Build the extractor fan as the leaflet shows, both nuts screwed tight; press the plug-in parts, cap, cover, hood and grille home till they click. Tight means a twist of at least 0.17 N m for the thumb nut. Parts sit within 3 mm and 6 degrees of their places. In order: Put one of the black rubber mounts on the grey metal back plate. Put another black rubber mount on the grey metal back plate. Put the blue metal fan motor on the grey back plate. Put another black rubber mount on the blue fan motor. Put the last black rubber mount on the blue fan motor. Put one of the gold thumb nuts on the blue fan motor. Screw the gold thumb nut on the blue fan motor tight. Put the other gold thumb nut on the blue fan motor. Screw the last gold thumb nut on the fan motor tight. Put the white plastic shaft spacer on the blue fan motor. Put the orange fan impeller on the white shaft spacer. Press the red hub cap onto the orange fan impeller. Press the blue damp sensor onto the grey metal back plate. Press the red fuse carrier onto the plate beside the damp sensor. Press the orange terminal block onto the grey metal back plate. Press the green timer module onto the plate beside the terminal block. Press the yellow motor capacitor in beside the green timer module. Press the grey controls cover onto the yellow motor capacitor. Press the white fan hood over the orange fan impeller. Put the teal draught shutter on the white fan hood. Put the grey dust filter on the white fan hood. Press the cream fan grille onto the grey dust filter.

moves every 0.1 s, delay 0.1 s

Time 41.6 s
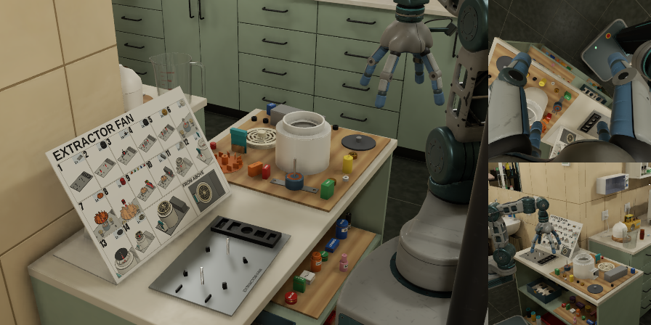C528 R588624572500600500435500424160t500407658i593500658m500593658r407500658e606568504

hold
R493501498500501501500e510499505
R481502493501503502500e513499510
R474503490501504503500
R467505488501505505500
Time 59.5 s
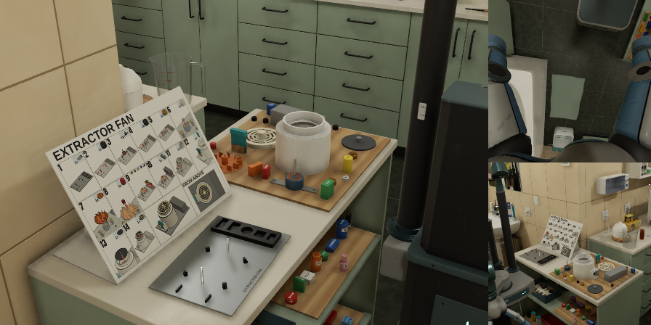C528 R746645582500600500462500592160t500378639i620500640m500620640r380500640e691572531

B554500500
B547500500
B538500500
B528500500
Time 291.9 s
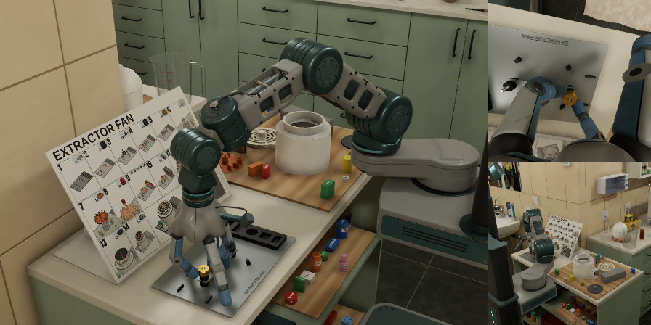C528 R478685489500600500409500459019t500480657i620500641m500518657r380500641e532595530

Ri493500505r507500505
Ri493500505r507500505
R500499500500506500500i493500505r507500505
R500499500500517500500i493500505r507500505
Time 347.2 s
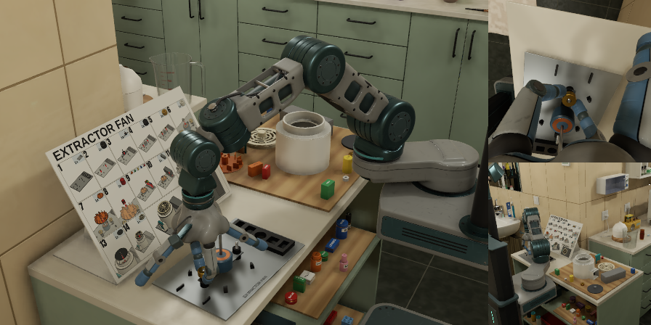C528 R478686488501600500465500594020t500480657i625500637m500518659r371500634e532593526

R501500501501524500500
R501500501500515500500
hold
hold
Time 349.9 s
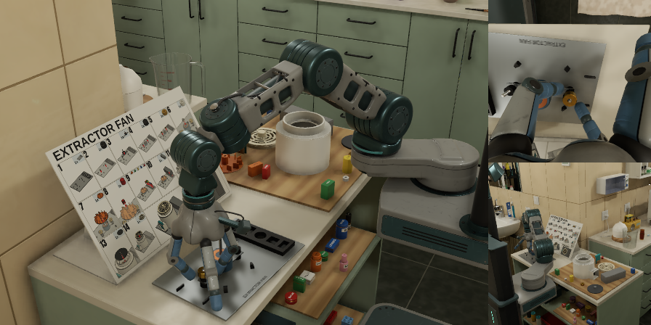C528 R478686488501600501403501475033t500474658i625500637m500526658r376500638e532596528

Rm500492499
Rt500503499m500490497
Rt500505499m500489496
Rt500507498
Rt500508497
Rt500510495
Rt500510494
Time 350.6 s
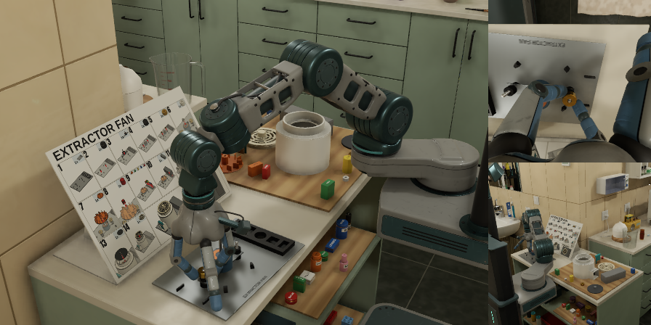C528 R478686488501600501403501475019t500481658i625500637m500520658r373500635e532596528

Rt500511493
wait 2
R499499500500510500500
R499499500500521500500
R499499500500526500500
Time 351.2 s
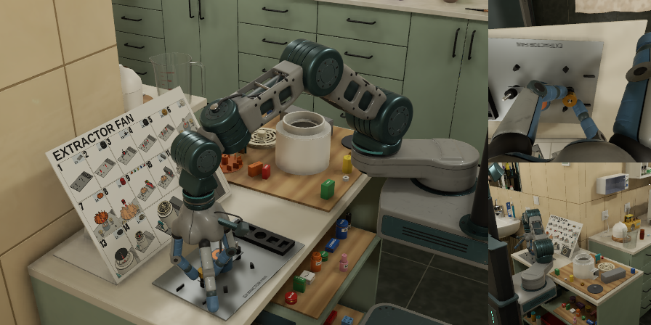C528 R478686488501600501401501485019t500482657i625500637m500520658r373500635e532595528

R499499500500526500500
R499499500500526500500
R499499500500526500500
R499499500500527500500
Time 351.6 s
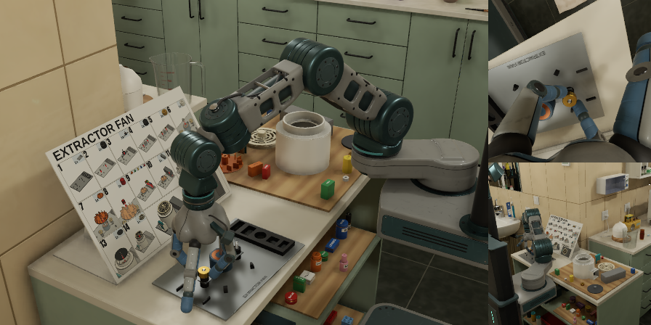C528 R478686488501600501403501523019t500482657i625500637m500520658r373500635e532595528

R499499500500527501500
R499499500500526501500
R499499500500526500500
R499499500500526500500
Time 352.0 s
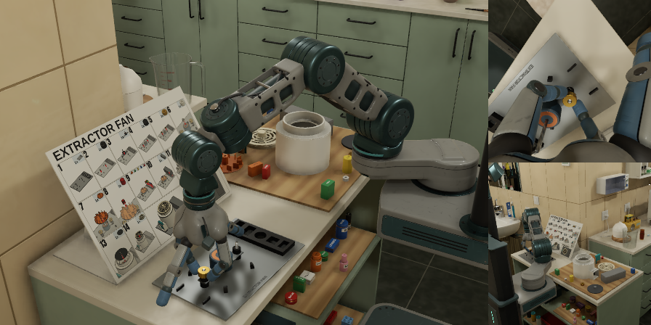C528 R478686488500600501419500558019t500482657i625500637m500520658r373500635e532594527

R499499500500526500500
R499499500500526500500
R499500500500526500500
R499500501500526500500
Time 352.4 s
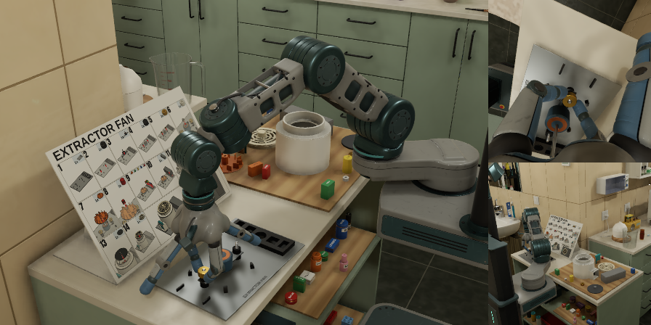C528 R478686487501600501447500585019t500482656i625500637m500520659r373500635e532593526

R499499501500526500500
R499499501500527500500
R499499501500525500500
R499499501500515500500
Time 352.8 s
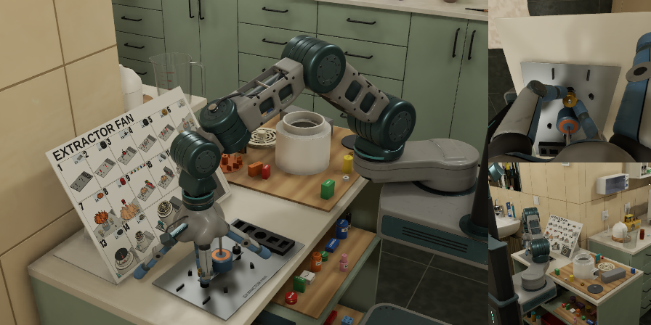C528 R478686487501600501483500599019t500482656i625500637m500520659r373500635e532593525

hold
hold
Rt500500501m500492497
R499499500500497500500m500497499
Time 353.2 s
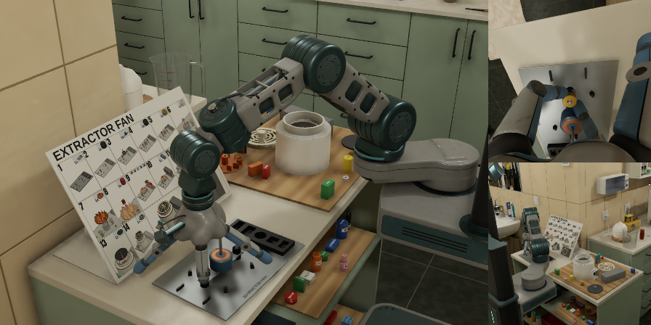C528 R478686487501600501492499600019t500482656i625500637m500520659r373500635e532592525

R499500500500481500500t500499500m500501500
R500500500499463500500t500498499m500504500
R501500501499454500500t500496499m500505500
R501500501500453500500t500493499i499500501m500506499r501500501
